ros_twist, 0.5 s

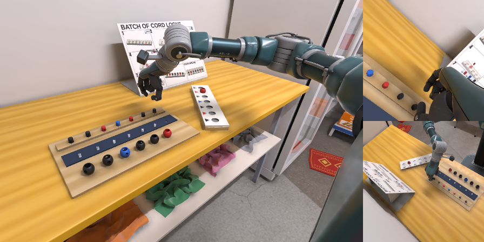R 629 -118 69, 0 1 -100, 100 1 0, 12, tips 17 28 107, 18 66 108, 6 43 74, -10 40 66, -21 39 59. Base. Camera 138 249 367, 57 -62 -53, -71 -70 4

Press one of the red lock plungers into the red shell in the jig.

twist: {linear: {x: 0.009, y: 0.117, z: -0.026}, angular: {x: -0.02, y: -0.01, z: 0.69}}
gripper: {position: 0.012}
thumb: {thumb_x: 0.000, thumb_y: 0.000, thumb_z: 0.000}
index: {index_x: 0.000, index_y: 0.000, index_z: 0.000}
middle: {middle_x: 0.000, middle_y: 0.000, middle_z: 0.000}
ring: {ring_x: 0.000, ring_y: 0.000, ring_z: 0.000}
little: {little_x: 0.000, little_y: 0.000, little_z: 0.000}
cmd_vel: {linear: {x: 0.000, y: 0.000}, angular: {z: 0.000}}
